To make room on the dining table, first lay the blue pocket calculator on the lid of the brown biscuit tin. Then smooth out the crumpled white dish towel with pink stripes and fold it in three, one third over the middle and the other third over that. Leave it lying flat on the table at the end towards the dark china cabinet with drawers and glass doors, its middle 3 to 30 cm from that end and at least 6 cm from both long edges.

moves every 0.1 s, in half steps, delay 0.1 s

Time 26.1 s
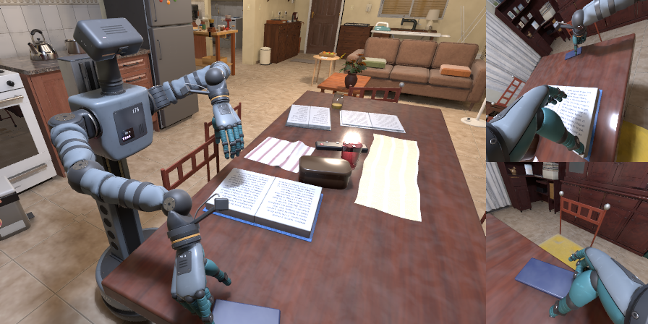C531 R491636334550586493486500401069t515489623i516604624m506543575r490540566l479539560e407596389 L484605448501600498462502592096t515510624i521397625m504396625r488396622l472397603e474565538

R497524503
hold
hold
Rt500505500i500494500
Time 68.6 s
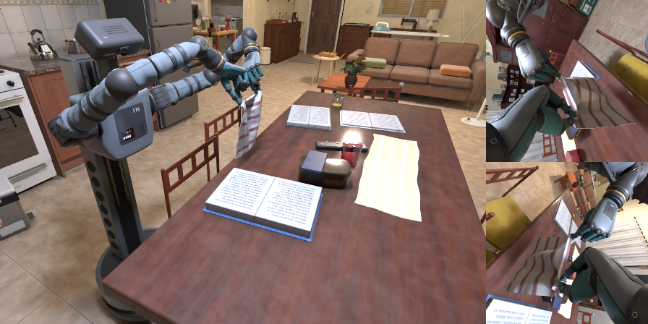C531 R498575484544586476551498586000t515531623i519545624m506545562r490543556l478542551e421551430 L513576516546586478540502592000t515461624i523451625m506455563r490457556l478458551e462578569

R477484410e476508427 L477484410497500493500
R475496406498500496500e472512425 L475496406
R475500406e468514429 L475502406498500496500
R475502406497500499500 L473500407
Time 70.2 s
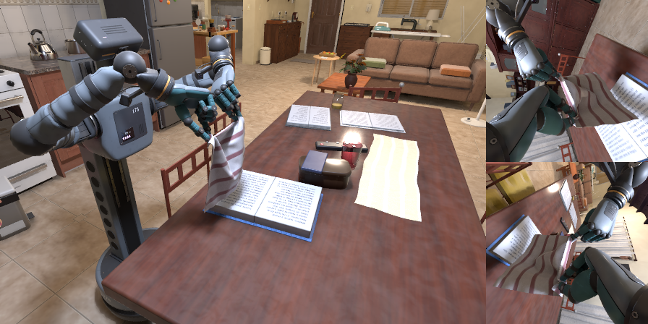C531 R480573402555578470551497586000t515531623i519545624m506545562r490543556l478542551e389567384 L495573434557578474540501592000t515461624i523451625m506455563r490457556l478458551e475563528

R488502411496500495500e490514492 L487502414495502494500
R488502411496500495500e493512494 L489502413495502494500
R488502411495500494500 L489502413497500493500
R487502414495502494500 L490502415497500493500e471492417
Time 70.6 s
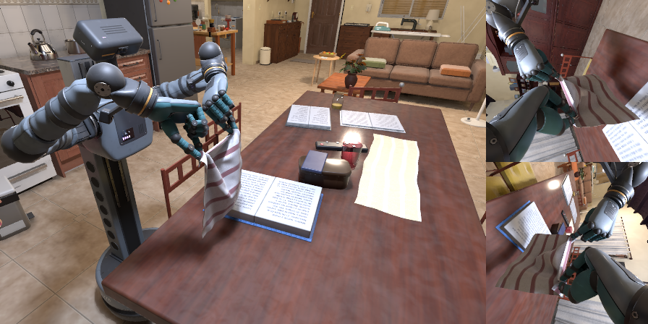C531 R477573381558575468551498586000t515531623i519545624m506545562r490543556l478542551e385569382 L493574413560575472541501591000t515461624i523451625m506455563r490457556l478458551e473561511

R489504422496502495500 L490504424497500493500
R492508433496500495500 L493506435497500493500
R496514447496500495500 L498514446496500495500
R499522454 L500520456497500497500
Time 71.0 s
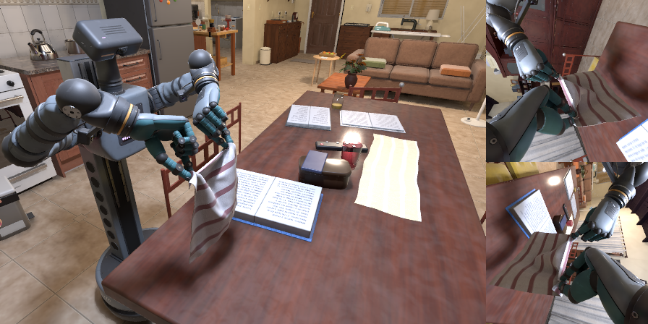C531 R475575364561572466551498586000t515531623i519545624m506545562r490543556l478542551e385571381 L491575396564572471540501591000t515461624i523451625m506455563r490457556l478458551e466560495

R499524459498500496500 L500524461498500495500
R499524463498500496500 L499524463498500495500
R496516477 L499516478
R498504496497500499500
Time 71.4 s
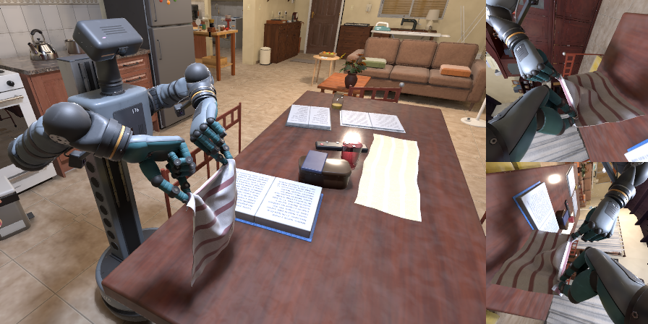C531 R475580354562570465551498586000t515531623i519545624m506545562r490543556l478542551e387574381 L491580387565570470540501591000t515461624i523451625m506455563r490457556l478458551e462564486

hold
hold
hold
hold
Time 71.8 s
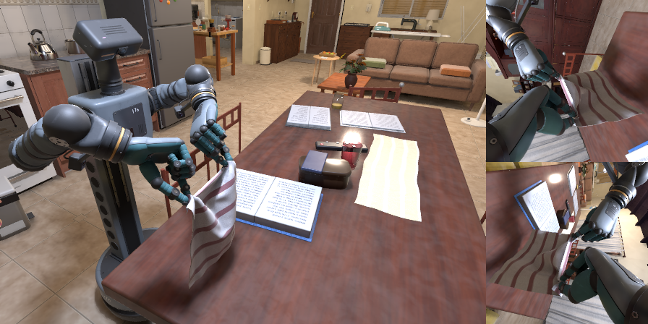C531 R475581354563570465550498586000t515531623i519545624m506545562r490543556l478542551e387574381 L491581387565569470540501591000t515461624i523451625m506455563r490457556l478458551e461564485

R498500505 L498500505
L500498509
hold
R498498505
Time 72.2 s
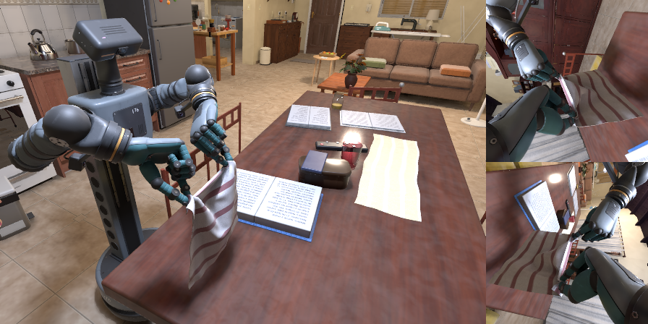C531 R475581354563570465551498586000t515531623i519545624m506545562r490543556l478542551e387574381 L491581387565569470541501591000t515461624i523451625m506455563r490457556l478458551e462564485

hold
hold
hold
hold
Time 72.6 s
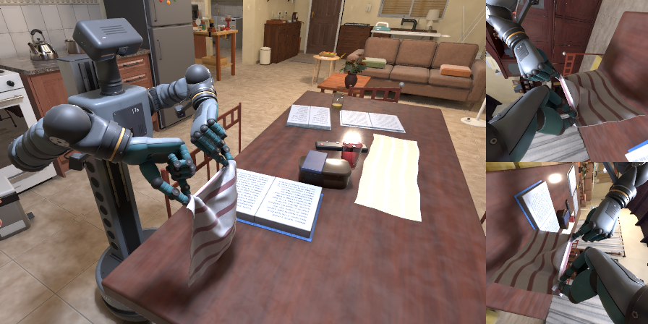C531 R475581354563570465551498586000t515531623i519545624m506545562r490543556l478542551e387574381 L491580387565569470540501591000t515461624i523451625m506455563r490457556l478458551e462564485

hold
hold
hold
hold
